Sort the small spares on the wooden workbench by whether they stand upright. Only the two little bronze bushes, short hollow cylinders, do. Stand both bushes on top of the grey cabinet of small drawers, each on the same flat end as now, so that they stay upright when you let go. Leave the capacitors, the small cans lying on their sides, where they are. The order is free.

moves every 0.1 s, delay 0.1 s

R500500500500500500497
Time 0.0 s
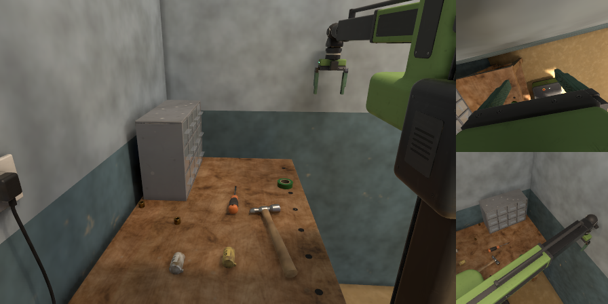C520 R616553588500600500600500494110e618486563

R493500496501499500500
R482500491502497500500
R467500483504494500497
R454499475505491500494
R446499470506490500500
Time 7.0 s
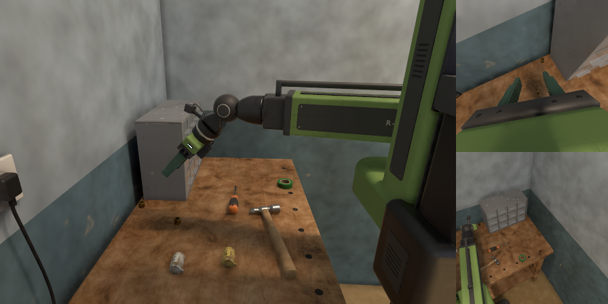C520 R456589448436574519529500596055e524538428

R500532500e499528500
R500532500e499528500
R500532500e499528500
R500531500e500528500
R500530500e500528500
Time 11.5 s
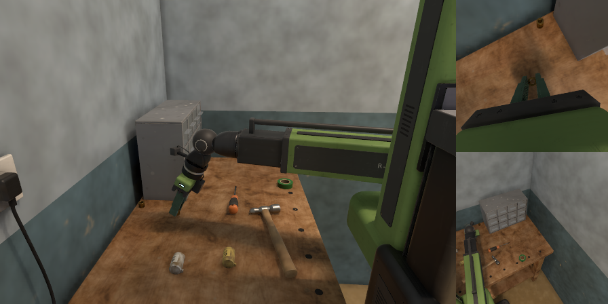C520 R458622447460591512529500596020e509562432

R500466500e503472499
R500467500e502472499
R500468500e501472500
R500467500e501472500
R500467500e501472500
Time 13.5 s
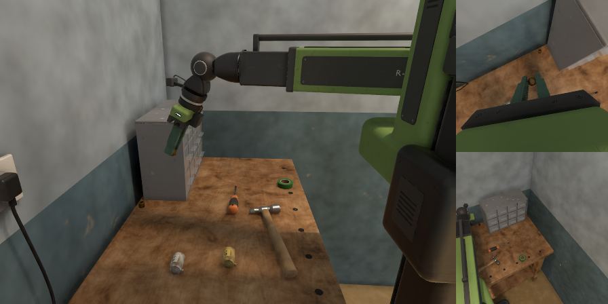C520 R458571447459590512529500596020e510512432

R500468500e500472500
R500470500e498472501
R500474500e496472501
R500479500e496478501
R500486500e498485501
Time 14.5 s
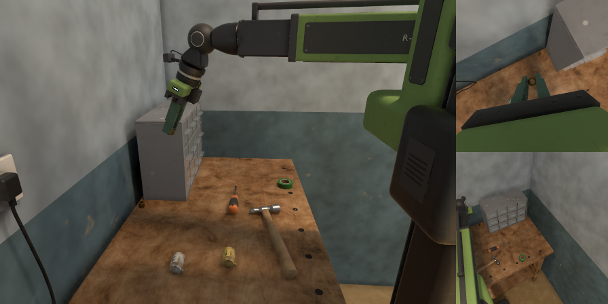C520 R458557447460591512529500596020e508496432

R498490501502500508500
R497483505504500514500
R496477511505501518500
R494474526506504519500
R493475541506506518500
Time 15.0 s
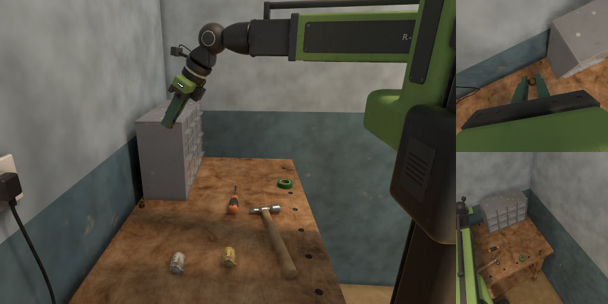C520 R456551449446583516529500596020e515496431

R492481556505508512500
R493489563503508507500
R493494567502509503500
R494498568501509501500
R494499568501509501500
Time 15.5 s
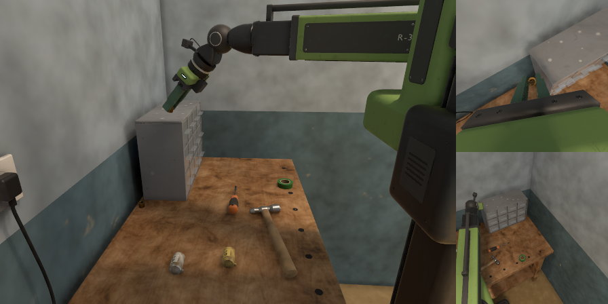C520 R453545477438574527541500591020e517496448

R494500567500509500500
R494500567500508500500
R494500567500508500500
R494501567500508499500
R495504565499508497500
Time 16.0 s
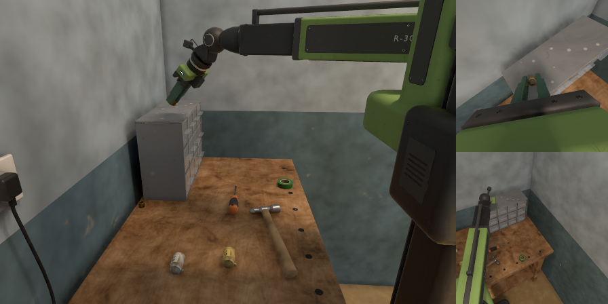C520 R451545503441574534550501586020e512496465

R496513556496507492500
R498520545493505488500
R500522528491503486500
R502520514491502487500
R502516503492501489500
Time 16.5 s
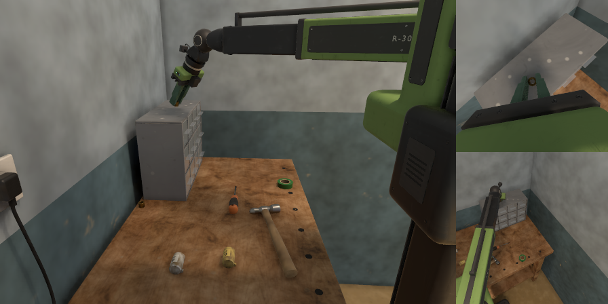C520 R449552523454583532557500582020e501496486

R502512500494500491500
R502509499495500493500
R501507499496500494500
R501504499
hold
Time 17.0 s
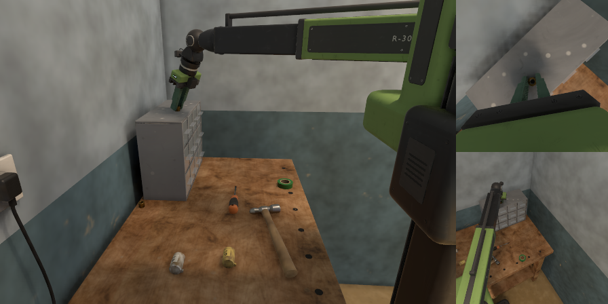C520 R450557523465590525558500582020e494496492

hold
hold
R500501500499500499520
hold
hold
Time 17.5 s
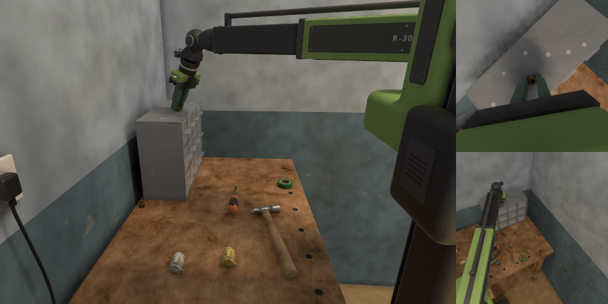C520 R450557523466591524558500582029e494496492

hold
R500497501502500502500
R498493501504500505500
R497487502507500510500
R497481502509500514500
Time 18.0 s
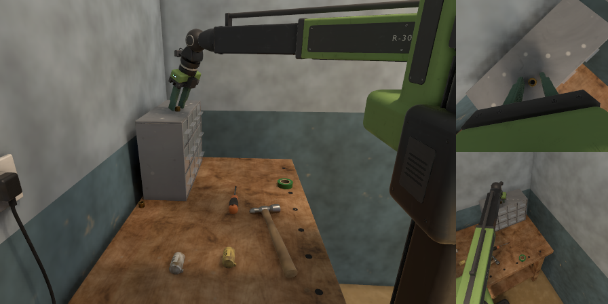C520 R450556523463589526558500582040e494496492

R496474501511500517500
R494469499513500518500
R490467490513501518500
R485466478513503517500
R480470464511505514500
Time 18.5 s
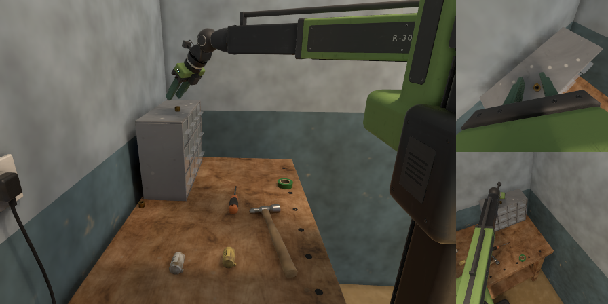C520 R447544522444572540558500581040e505496483

R475479453507506510500
R472488446504507506500
R471494443502507503500
R472498442501508501500
R473499442500508500500
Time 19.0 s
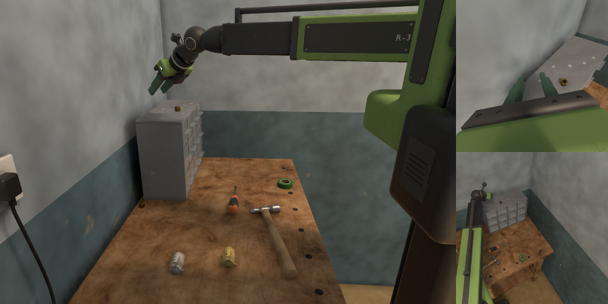C520 R436537501441562552566500575040e500496459

R473500443500507500500
R473500445500507500500
R476500451500506500500
R481500461500505500500
R488500474500503500500
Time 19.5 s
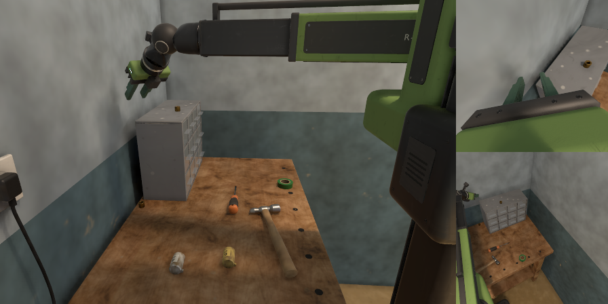C520 R425537478447562558574500568040e486496435

R494500487
R498500495
hold
hold
hold
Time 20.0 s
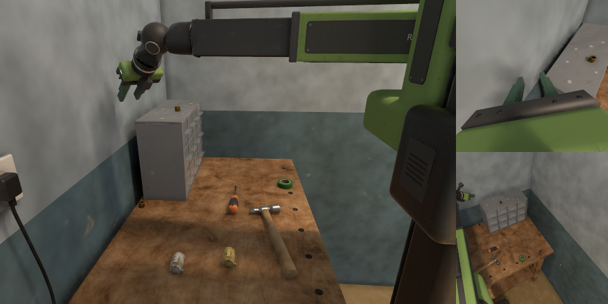C520 R423537473448562559575500566040e482496428

R500502500
R500505500e500506500
R500510500e500511500
R500515500e500515500
R500520501e500520500
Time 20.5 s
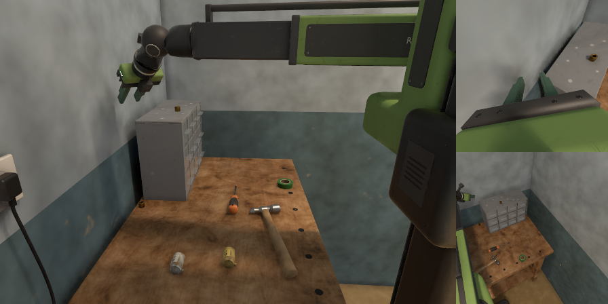C520 R423539473448562559575500566040e482497428

R500524501e499524500
R500528501e499526501
R500532500e498528501
R500533500e498528501
R500534500e498528502
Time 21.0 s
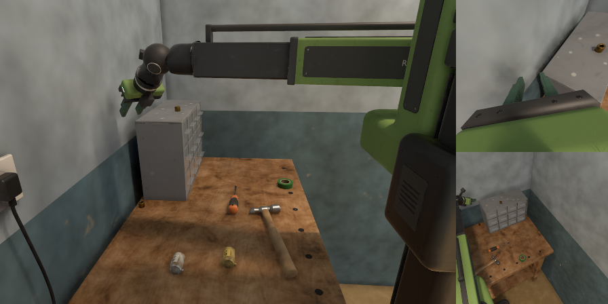C520 R423551473448562558575500566040e482507428

R500532500e499528501
R500532500e499528501
R500531500e499528500
R500530500e500528500
R500530500e500528500
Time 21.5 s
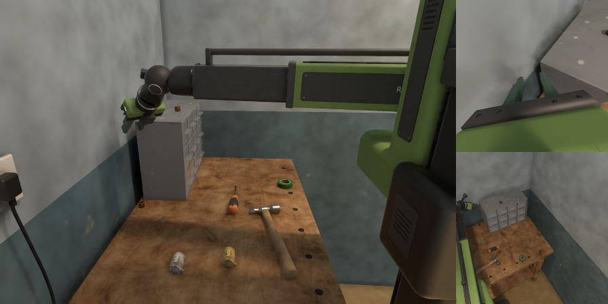C520 R423564473449563558575500566040e482520429

R500530500e500528500
R500531500e499528500
R500531500e499528500
R500531500e499528500
R500531500e499528500
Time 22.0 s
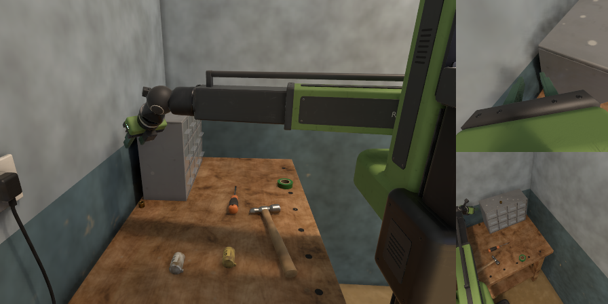C520 R423576473449563558575500566040e482532428

R500531500e499528500
R500531501e500528501
R501531501e500528500
R501531501e500528500
R500532500e499528500
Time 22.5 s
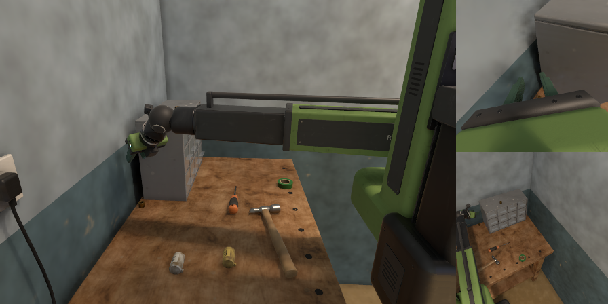C520 R423590473449563558575500566040e482547429

R500531500e499528500
R500531500e499528500
R500530500e500528500
R500530500e500528500
R500530500e500528500
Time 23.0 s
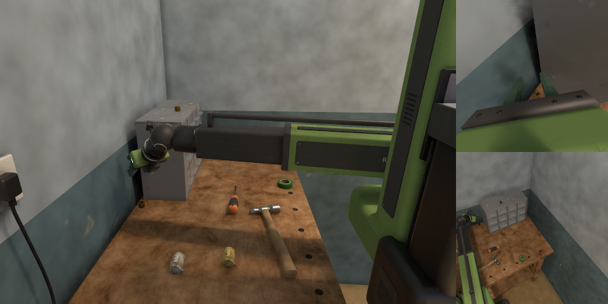C520 R423601473449563558575500566040e482557429

R500531500e499528500
R500530500e499528500
R500529500e500528500
R500527500e501528499
R500523500e502526498
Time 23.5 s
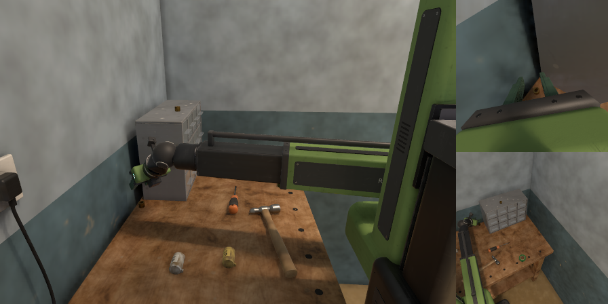C520 R423613473448563558575500566040e482570428

R500518500e501520499
R500512500e501513499
Re500507500
hold
hold
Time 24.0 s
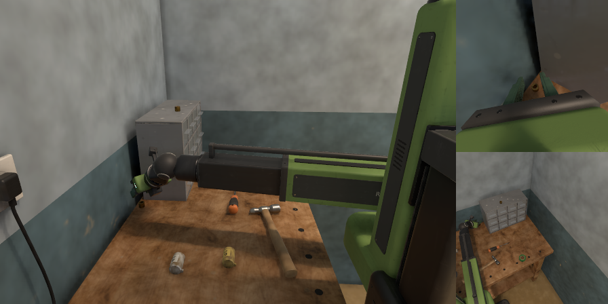C520 R423620473448562559575500566040e482578428

R500501501
R500506501498500498500
R500512501495500496500
R500519500492500493500
R500523500490500492500
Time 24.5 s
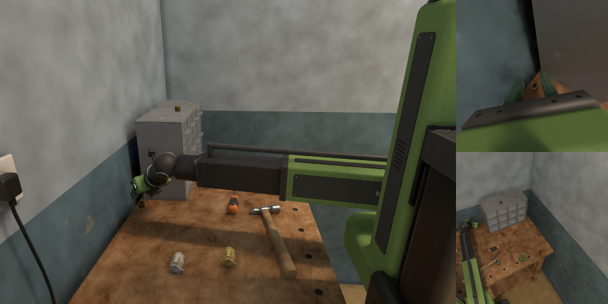C520 R423622473450565557575500566040e481578429

R500522500490500491500
R500519500491500492500
R500514500493501494500
R500511501495501496500
R500507501497500497500
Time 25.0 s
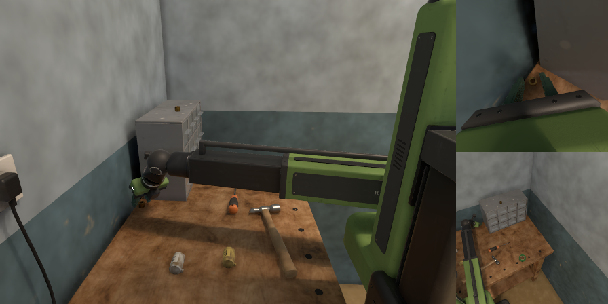C520 R423630473458577548575500566040e476578434

hold
hold
R500499500499500500460
hold
hold
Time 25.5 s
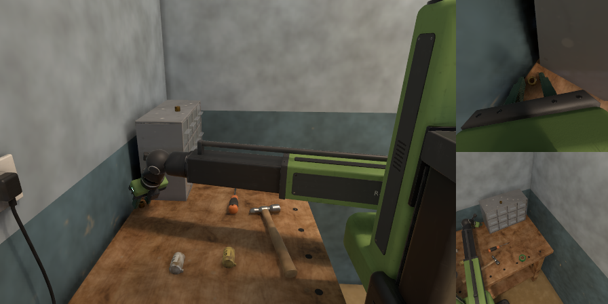C520 R423631473459579546575500566029e474578436

hold
hold
hold
R500499500
R500496500e500497499
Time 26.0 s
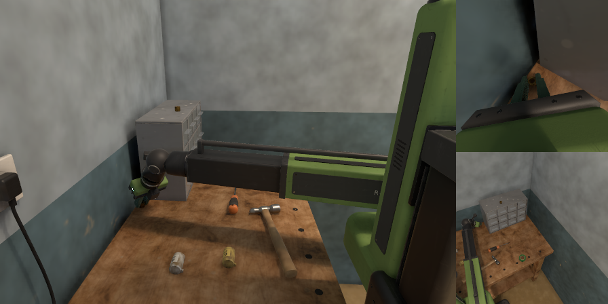C520 R423631473459579546575500566020e474578436

R500492500e500492499
R500486500e500486499
R500481500e500482499
R500476500e501477499
R501471500e501474498
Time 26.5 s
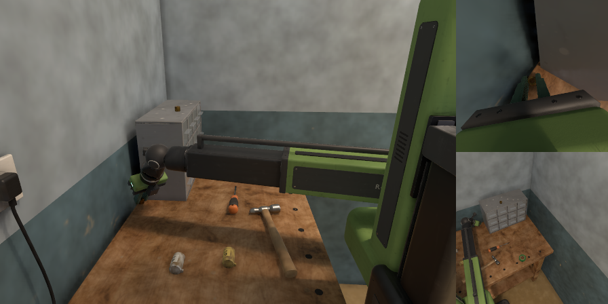C520 R423626473459579546575500566020e474574436

R501467500e503472497
R500464500e503472496
R500465500e502472497
R500467500e501472498
R500468501e500472499
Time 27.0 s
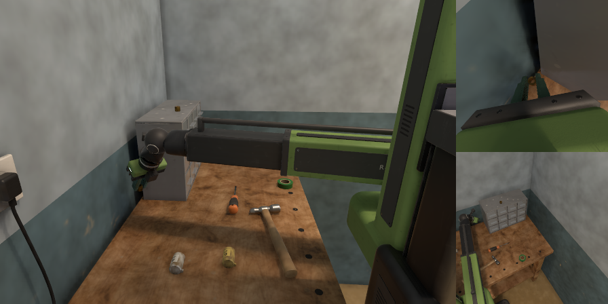C520 R423613473458578547575501566020e475562435

R500468501e500472499
R500468501e500472500
R500468500e500472499
R500468500e500472499
R500468500e500472499
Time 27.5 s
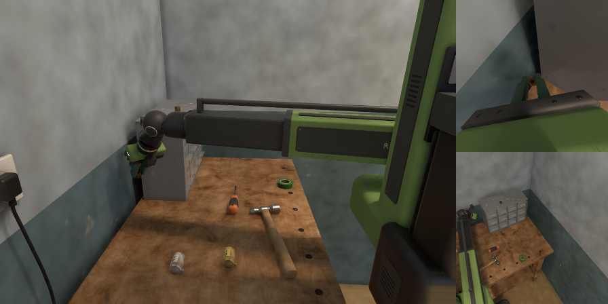C520 R423601473458578547575500566020e475550435

R500468500e501472499
R500468500e501472499
R500468500e501472499
R501468500e501472499
R501468501e500472500
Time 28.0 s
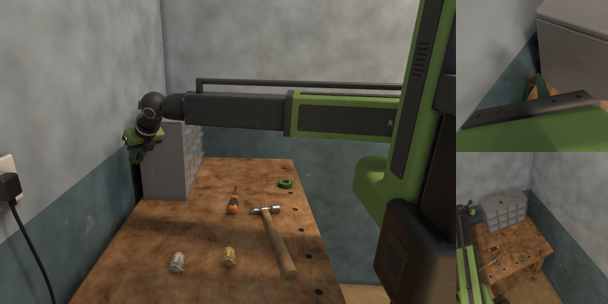C520 R423587473458578547575500566020e475535435

R500467501e501472499
R500468501e500472500
R500468500e500472499
R500469500e500472499
R500468500e500472499
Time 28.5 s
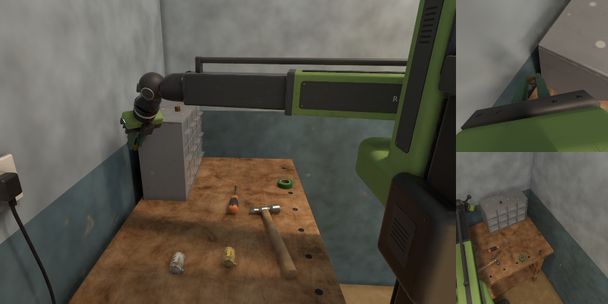C520 R423576473458578547575500566020e475525435

R500468500e500472499
R500468500e500472499
R500469500e500472499
R500471500e499472501
R500475501e497472502
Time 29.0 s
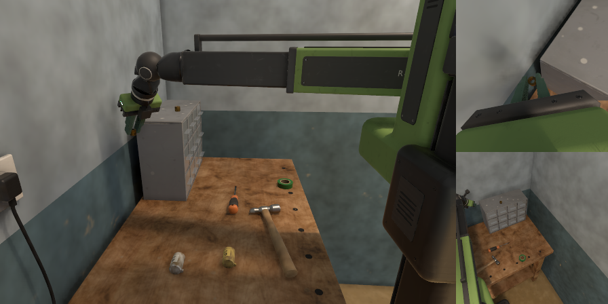C520 R423563473458578547575500566020e475512435

R500480501e498478502
R500486501e499485501
R500493500500500500500
hold
hold
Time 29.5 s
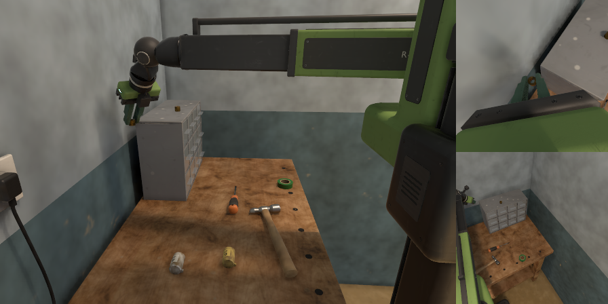C520 R423556473459579546575500566020e474503436

R500493501504500503500
R501485503507499506500
R506475510512497510500
R513469520513494513500
R524472533511490512500
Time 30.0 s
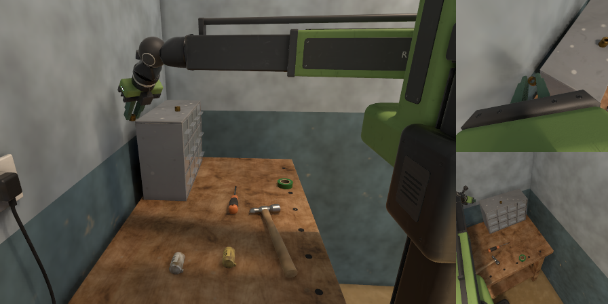C520 R423551475453571552574500568020e478504434

R534480542508486508500
R541490548504484504500
R544499549501483500500
R541511544497485495500
R535521536493488490500
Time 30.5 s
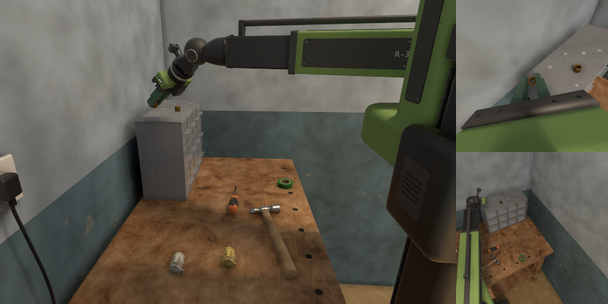C520 R439546493436563545558500582020e502504450

R523526523492492487500
R513525511492496487500
R506520503494498489500
R503514500496500492500
R501508500497500495500
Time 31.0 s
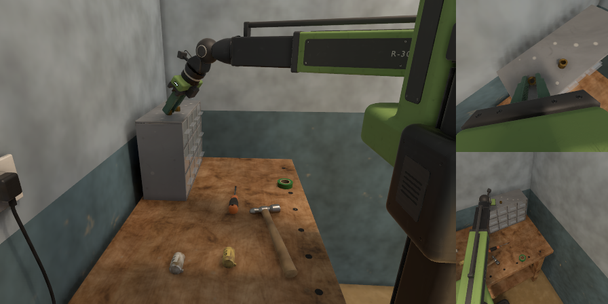C520 R447555500444576532550500587020e507504466

hold
hold
hold
R500501500500500500520
hold
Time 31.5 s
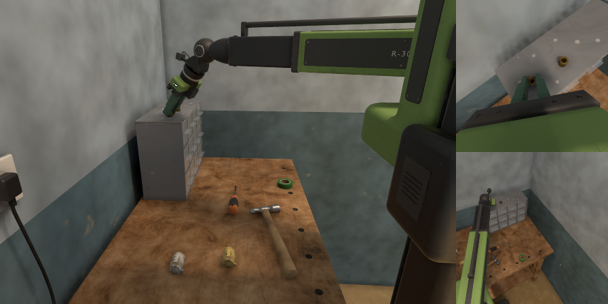C520 R447556500446578531550500587021e505503468

hold
hold
R500497500501500502515
R499491501503500505500
R501483500506500509500
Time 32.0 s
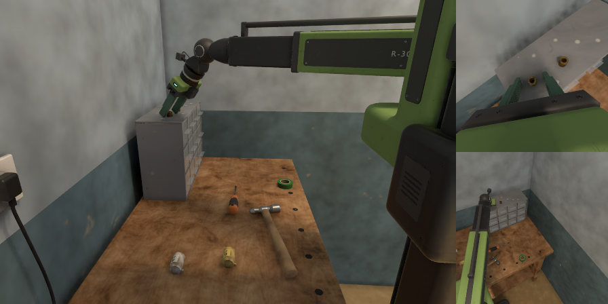C520 R447556500446578531550500587055e505504467

R504474498508500514500
R515471491508500515519
R531475483507500513500
R543482476505500509523
R550490472
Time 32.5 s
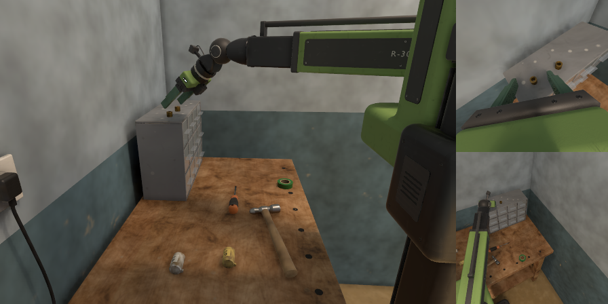C520 R453546497433564538550500587080e517504460

R546496474501500502522
R537499479
R524501487
R513501493
hold
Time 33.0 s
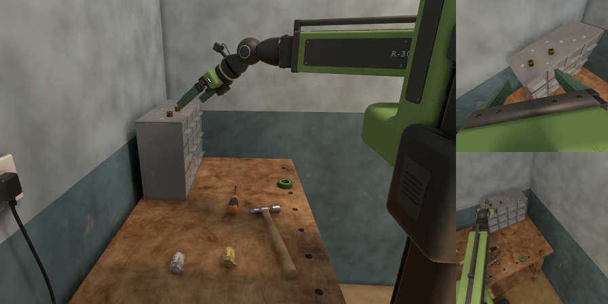C520 R470544488431561539550500587110e537504449

hold
hold
hold
hold
hold
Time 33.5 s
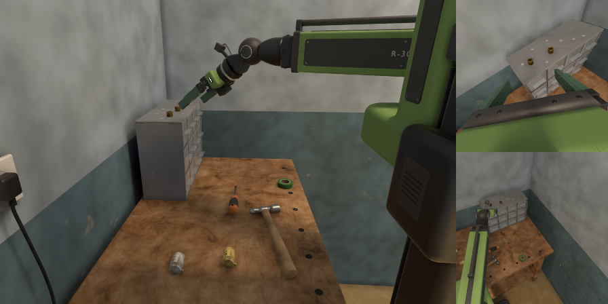C520 R470545487431561539550500587110e538504449

hold
hold
hold
hold
hold
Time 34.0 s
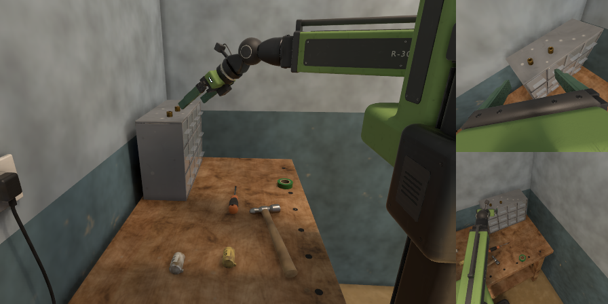C520 R470545487431561539550500587110e538504449

hold
hold
hold
hold
hold
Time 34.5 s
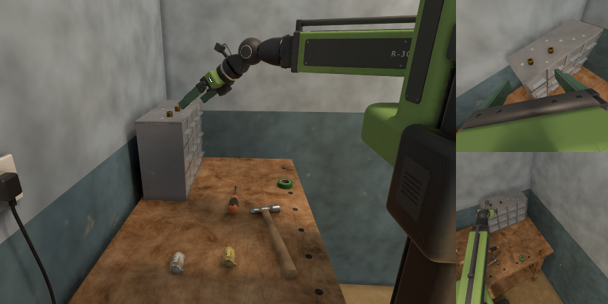C520 R470545487431561539550500587110e538504449

done
